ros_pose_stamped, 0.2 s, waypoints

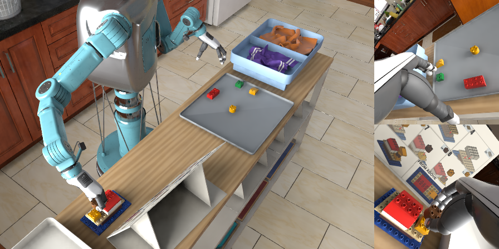R 154 -745 887, 1 0 -100, 91 -42 0, 25, tips 15 26 124, 21 66 125, 4 66 125. L 405 65 950, 0 0 -100, -100 0 0, 96, tips 15 12 123, 21 -106 124, 4 -106 125. Base. Camera 554 -1336 1915, -12 70 -71, 98 20 3
right_pose: {position: {x: 0.1537, y: -0.7447, z: 0.8869}, orientation: {x: 0.842, y: 0.540, z: 0.004, w: 0.000}}
right_gripper: {position: 0.0254}
right_thumb: {thumb_x: 0.0150, thumb_y: 0.0257, thumb_z: 0.1239}
right_index: {index_x: 0.0207, index_y: 0.0663, index_z: 0.1252}
right_middle: {middle_x: 0.0040, middle_y: 0.0658, middle_z: 0.1249}
left_pose: {position: {x: 0.4045, y: 0.0647, z: 0.9496}, orientation: {x: 0.707, y: -0.707, z: 0.000, w: 0.000}}
left_gripper: {position: 0.0960}
left_thumb: {thumb_x: 0.0152, thumb_y: 0.0120, thumb_z: 0.1231}
left_index: {index_x: 0.0212, index_y: -0.1057, index_z: 0.1242}
left_middle: {middle_x: 0.0041, middle_y: -0.1062, middle_z: 0.1253}
base: {forward: 0.0000, left: 0.0000, turn_left: 0.000}

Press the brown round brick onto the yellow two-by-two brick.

right_pose: {position: {x: 0.1457, y: -0.7588, z: 0.8857}, orientation: {x: 0.848, y: 0.529, z: -0.001, w: 0.002}}
right_gripper: {position: 0.0107}
right_thumb: {thumb_x: 0.0160, thumb_y: 0.0347, thumb_z: 0.1220}
right_index: {index_x: 0.0203, index_y: 0.0594, index_z: 0.1235}
right_middle: {middle_x: 0.0042, middle_y: 0.0635, middle_z: 0.1241}
left_pose: {position: {x: 0.4045, y: 0.0649, z: 0.9496}, orientation: {x: 0.707, y: -0.707, z: 0.000, w: 0.000}}
base: {forward: -0.0001, left: 0.0000, turn_left: 0.000}
